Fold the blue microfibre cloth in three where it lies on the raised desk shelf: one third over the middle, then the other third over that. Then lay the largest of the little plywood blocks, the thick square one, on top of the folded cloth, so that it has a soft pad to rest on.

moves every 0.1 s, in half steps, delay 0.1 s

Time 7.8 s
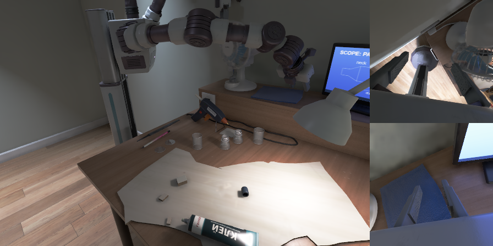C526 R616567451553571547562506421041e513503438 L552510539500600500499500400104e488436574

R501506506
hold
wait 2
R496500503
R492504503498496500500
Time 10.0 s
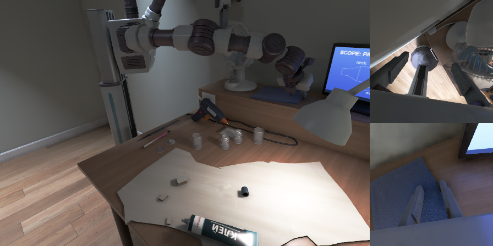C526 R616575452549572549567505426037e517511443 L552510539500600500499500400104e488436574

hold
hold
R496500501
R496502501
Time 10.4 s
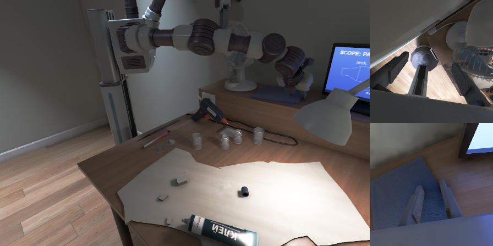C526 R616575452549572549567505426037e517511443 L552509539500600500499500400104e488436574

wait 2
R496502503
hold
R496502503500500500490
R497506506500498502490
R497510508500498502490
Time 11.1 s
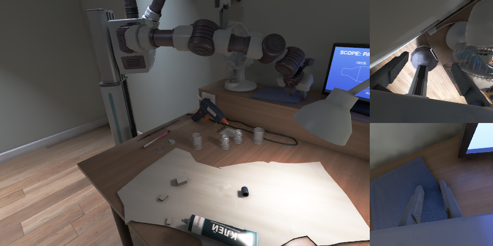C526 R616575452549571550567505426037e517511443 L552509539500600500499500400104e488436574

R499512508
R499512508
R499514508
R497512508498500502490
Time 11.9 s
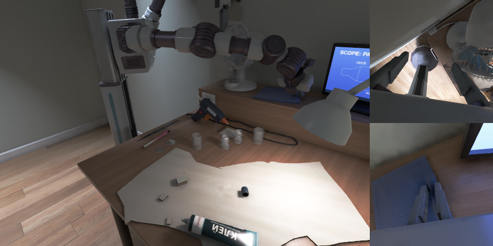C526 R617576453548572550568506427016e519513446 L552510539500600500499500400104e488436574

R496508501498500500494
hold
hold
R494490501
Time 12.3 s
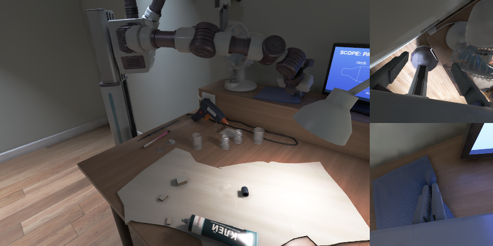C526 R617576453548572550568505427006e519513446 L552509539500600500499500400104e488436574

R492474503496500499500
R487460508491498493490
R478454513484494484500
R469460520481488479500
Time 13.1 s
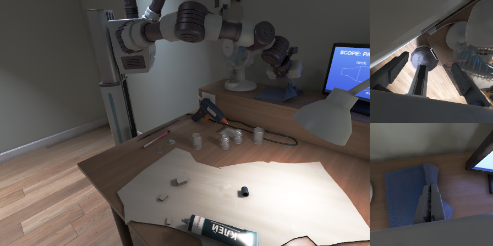C526 R609567458556571543574480435004e505498429 L552509539500600500499500400104e488436574

R467518524483488479500
R478526517490492487500
R489530509
R496522503
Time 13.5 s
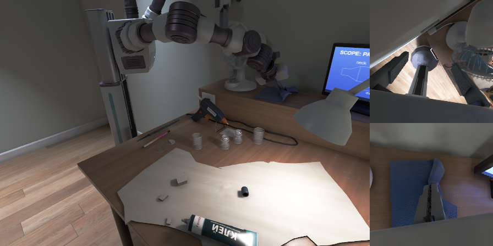C526 R603571462563567540575463445004e500499423 L552509539500600500499500400104e488436574

hold
hold
hold
hold
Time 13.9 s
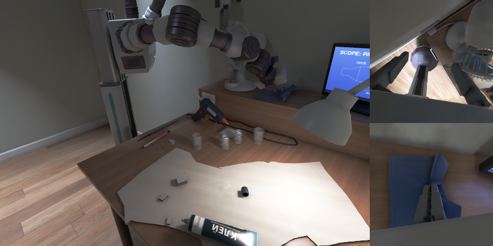C526 R603574462563567540575463445004e500501423 L552510539500600500499500400104e488436574

hold
hold
R498496502500500500533
R496490501
R490474501
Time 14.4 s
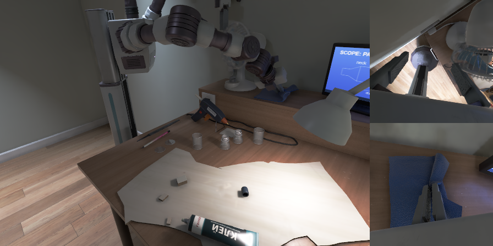C526 R603574462562567540575463445009e500501423 L552510539500600500499500400104e488436574

R484460502
R477460507507500509500
R472474514515500520500
R473484519519500527500
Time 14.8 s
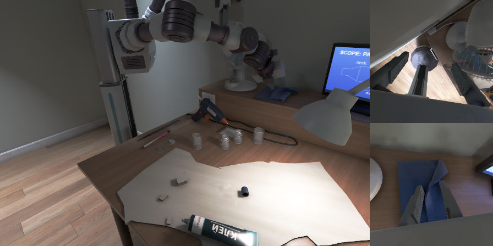C526 R599567463560568542576468444037e497497421 L552509539500600500499500400104e488436574

R473492523518498529500
R470504528517498524500
R465516536514500518500
R465530536509500511500
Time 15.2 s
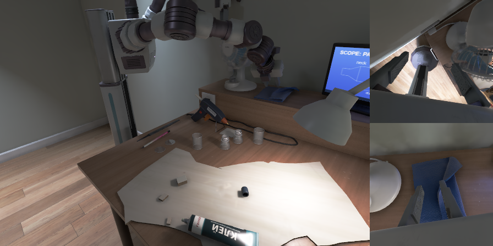C526 R594567468546572552580491441037e498496422 L552510539500600500499500400104e488436574

R470538528
R481534518
R491526509
R496514503
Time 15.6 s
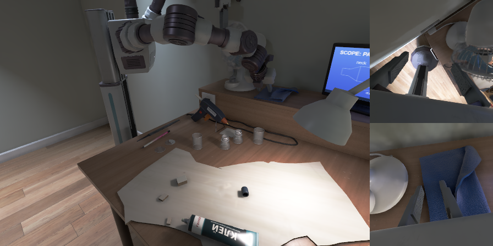C526 R589574473544572554581495441037e498500421 L552509539500600500499500400104e488436574

hold
hold
hold
R498498502500500500471
R496480499
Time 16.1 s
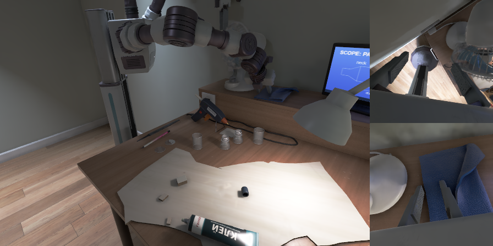C526 R589575473544572554581495441037e498501421 L552509539500600500499500400104e488436574

R499460496500500502500
R513454480497500508500
R529460462494500515500
R541476451491500519500
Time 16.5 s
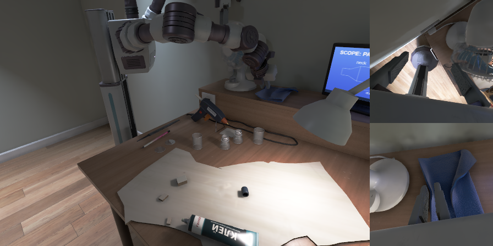C526 R590569471543573553581496441010e498497422 L552509539500600500499500400104e488436574

R545490450491500521500
R542506457491500521500
R539518463493500519500e580532608
R533526478494500513500
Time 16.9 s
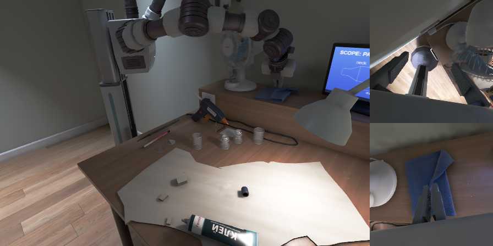C526 R599567460531581549581506441006e512494437 L552510539500600500499500400104e488436574

R524532499495498505500
R515528512
R503514508498500500500
hold
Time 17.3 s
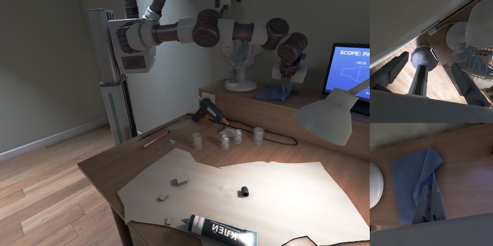C526 R605573458525584548581509442006e521504452 L552510539500600500499500400104e487436574

hold
R496498503
hold
hold
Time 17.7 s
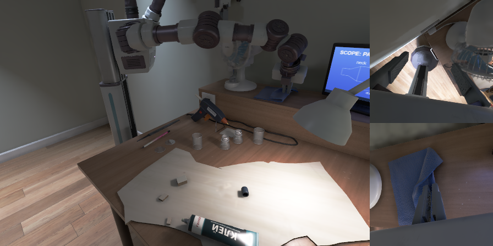C526 R606574458525584547581509441006e522505452 L552509539500600500499500400104e487436574

R500498514
R505500525
R508502531
R510502532
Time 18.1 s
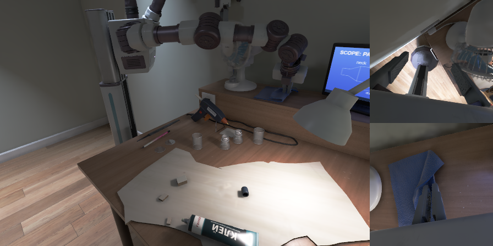C526 R607574460525585547580509441006e523506454 L552509539500600500499500400104e488436574

R506500531
R502498533
R499496534
R497496534
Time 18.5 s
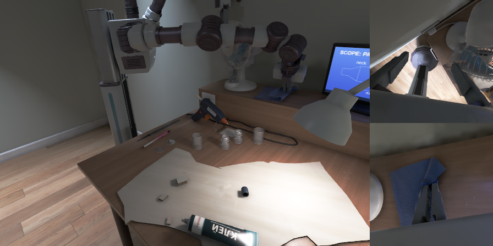C526 R610575466525585547581509441006e525508459 L552510539500600500499500400104e488436574

R495496534
R495496536
R491496535
R490496533
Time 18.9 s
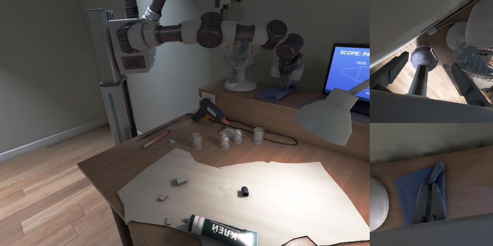C526 R610575473525585547581509441006e525505460 L552509539500600500499500400104e488436574

R488494531
R488492531
R486484526
R481478520
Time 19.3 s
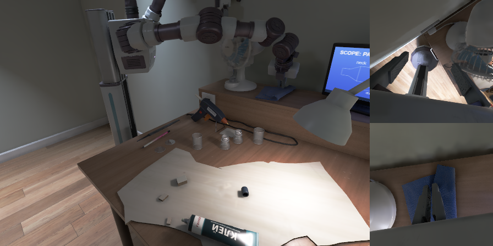C526 R609574480525584547581509441006e524501458 L552510539500600500499500400104e488436574

R475470507
R469466494
R460472482501500496500
R453480477503500492500
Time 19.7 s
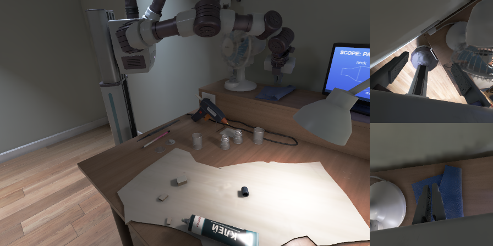C526 R605569481525585547580509441006e520495452 L552510539500600500499500400104e488436574

R449488471504500488500
R453492472504500486500
R461496477504500488500
R468496482503500490500
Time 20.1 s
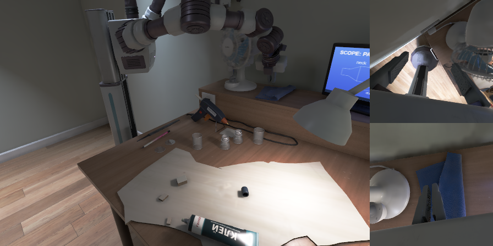C526 R595566475532581549581503441006e509492434 L552509538500600500499500400104e488436574

R481496491501500494500
hold
hold
hold
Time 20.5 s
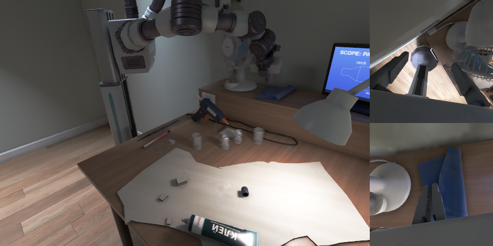C526 R591566472536579549581500441006e503493427 L552509539500600500499500400104e488436574

hold
hold
R496498499
R498500500
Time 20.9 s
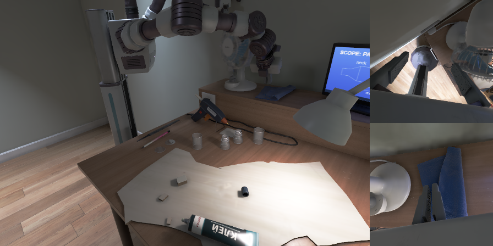C526 R591566472536579549581500441006e503493427 L552510539500600500499500400104e488436574

hold
R498498502
hold
hold
R506500499500512498524
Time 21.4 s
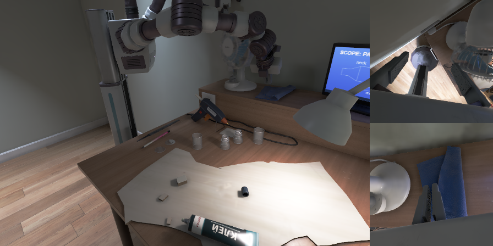C526 R591566472536579549581500441006e503493427 L552510539500600500499500400104e488436574

R516502498501522496500
R523506497499530494500
R527506496499534494500
R525512495499534494500
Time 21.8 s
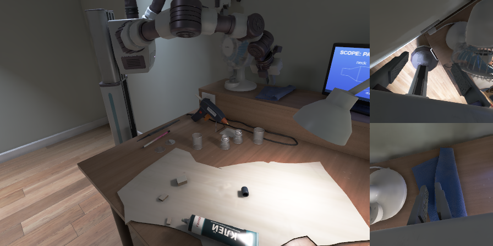C526 R595567471545578544572498430021e502495426 L552509539500600500499500400104e488436574

R521518495499530494500
R510526497499518496500e511516508
R504528501e509512507
R500518500
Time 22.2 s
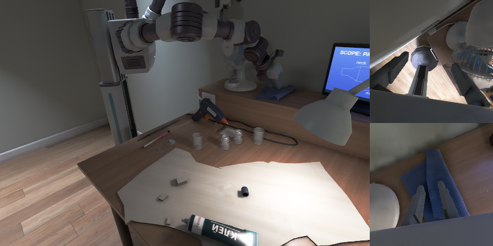C526 R599571470555577533556496417030e503498426 L552510539500600500499500400104e488436574

R498506502
hold
hold
hold
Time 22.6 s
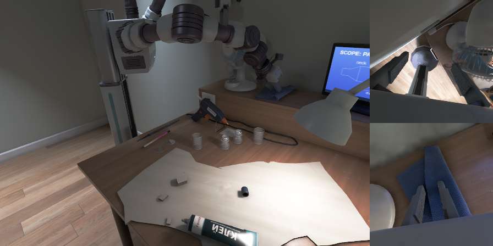C526 R600574470555577533556495417030e503499426 L552510539500600500499500400104e488436574

hold
hold
R497496504
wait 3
R500500502500500500470
R501504504
R501504504
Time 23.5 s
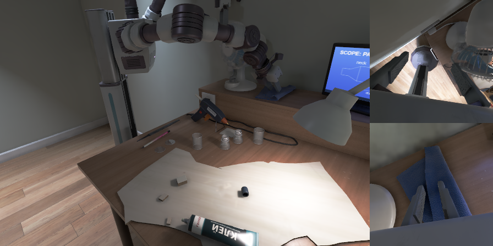C526 R600574470555577533556495417030e503499426 L552509539500600500499500400104e488436574

R501502504
hold
hold
hold
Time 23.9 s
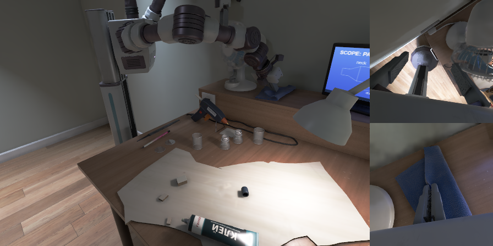C526 R600575470555577533556495417003e504500427 L552510539500600500499500400104e488436574

hold
hold
hold
hold
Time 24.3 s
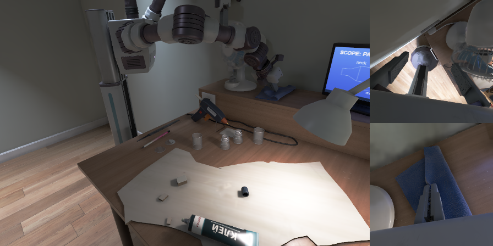C526 R600575470555577533556495417002e504500427 L552510539500600500499500400104e488436574

hold
hold
hold
hold
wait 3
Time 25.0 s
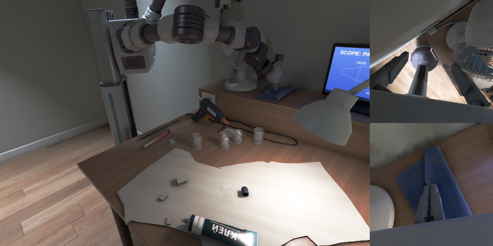C526 R600575470555577533556495417002e504500427 L552510539500600500499500400104e488436574

hold
hold
hold
hold
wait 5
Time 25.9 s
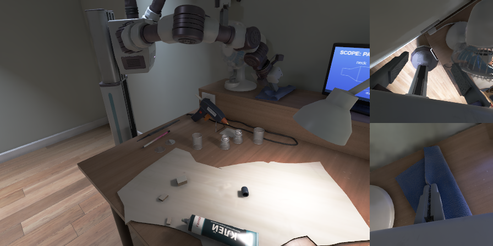C526 R600575470555577533556495417002e504500427 L552510539500600500499500400104e488436574

hold
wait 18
R494490497498492500500
R491486491498482500500
R492488487500478500500
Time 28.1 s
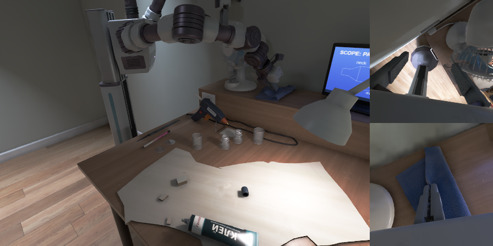C526 R600574470554577535559495420002e504500427 L552510539500600500499500400104e488436574

R492494485500478500500
R492496487500478500500
R492496487500476500500
R492496487500476500500
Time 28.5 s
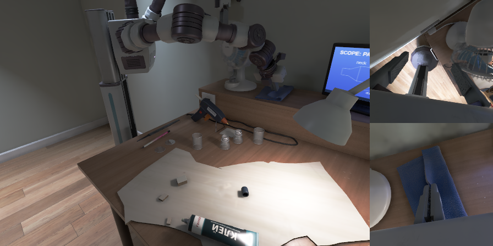C526 R599573466547577543572495431002e503499426 L552510539500600500499500400104e488436574

R492500485500476500500
R494502485500478500500
R496504487500480500500
R497502494500486500500
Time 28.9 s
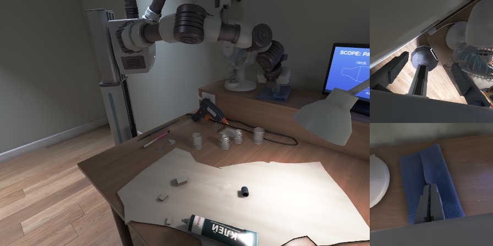C526 R598574463539577551583495444002e505500428 L552510539500600500499500400104e488436574

hold
hold
hold
R496494501500500500535
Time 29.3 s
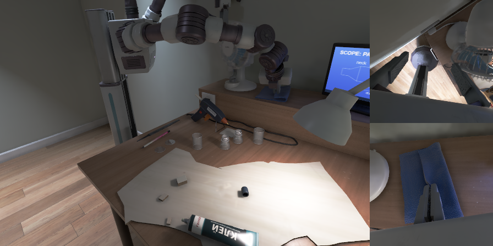C526 R598574462537577553585495447002e507500430 L552510539500600500499500400104e488436574

R496492501
R492478501
R488464502
R485460520504500497500
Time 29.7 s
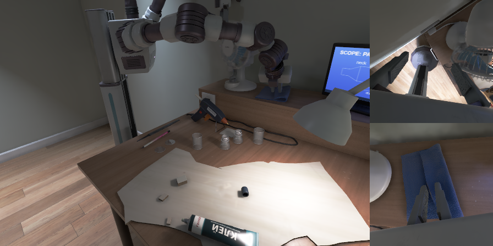C526 R597571462537577553585495447021e506499429 L552510539500600500499500400104e488436574

R482468540509500495500
R477492549509500495500
R472516547504500497500e486512484
R471534536502500498500e491516489
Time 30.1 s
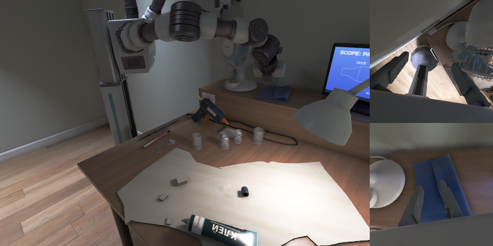C526 R593567470539573556585495447037e502498425 L552509539500600500499500400104e488436574

R476534527
R484530516
R491522507
R496512503
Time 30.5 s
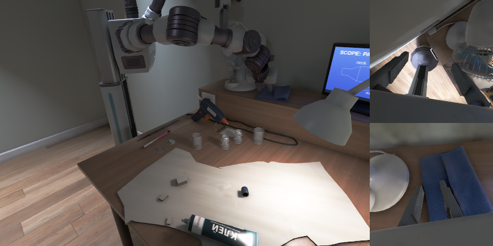C526 R589575474540572557585495447037e500501423 L552510539500600500499500400104e488436574

R496504501
hold
hold
R497506504500500500490
R499510506500500500490
